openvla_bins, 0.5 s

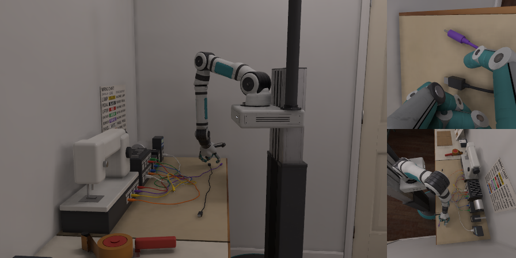R 113 189 2127, 25 64 73, -76 59 -26, 42, tips 0 24 114, 37 -12 146, -16 -19 81, -23 31 146, -30 -10 148. Base. Camera 561, 0 -99 -15

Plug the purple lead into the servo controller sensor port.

156 128 132 128 128 128 72 128 128 128 128 128 128 126 127 120 128 128 128 128 128 128 128 128 128
